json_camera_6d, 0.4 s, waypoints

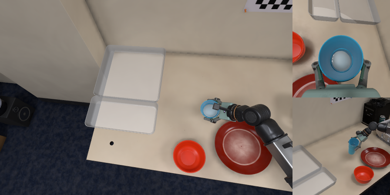R 290 57 925, -50 -3 87, 21 -97 9, 73. Base. Camera 1069, -11 -41 -91
{"arm": {"position": [0.290, 0.057, 0.925], "rotation": [-0.840, -0.230, -0.491, 0.213, -0.973, 0.092], "gripper": 0.073}, "base": [0.000, 0.000, 0.000]}

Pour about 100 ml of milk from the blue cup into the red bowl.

{"arm": {"position": [0.264, 0.128, 0.916], "rotation": [-0.918, 0.011, -0.397, 0.057, -0.985, -0.160], "gripper": 0.055}, "base": [0.000, 0.000, 0.000]}
